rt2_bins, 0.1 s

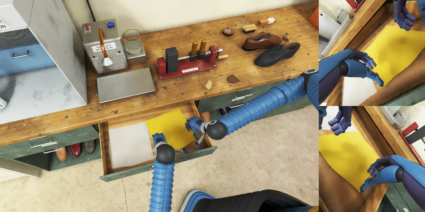R 435 -350 761, -2 2 -100, 90 -44 -2, 45, tips 15 11 144, 23 71 142, 6 72 143, -10 73 137. L 545 -189 765, -2 2 -100, -74 67 3, 46, tips 15 -11 144, 23 -72 142, 6 -72 142, -10 -73 137. Camera 393 52 1717, 27 -42 -87, -86 -51 -2

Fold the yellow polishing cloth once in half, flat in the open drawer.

0 129 129 123 128 128 128 156 128 128 128 128 128 128 128 128 128 128 128 128 128 127 122 128 128 128 154 128 128 128 128 128 128 128 128 128 128 128 128
